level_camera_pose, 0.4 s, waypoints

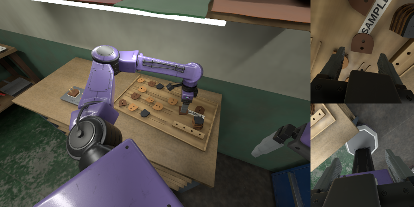R 254 268 51, 0 100 0, 64 0 -77, 94. L 153 528 422, 0 100 0, -14 0 -99, 71. Base. Head 50 51. Camera 595, 0 78 63, 100 0 0
R563567263500600500564500423094 L538632356500600500486500401071 B500500500 E500500

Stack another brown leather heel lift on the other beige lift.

L538643356500600500486500401071
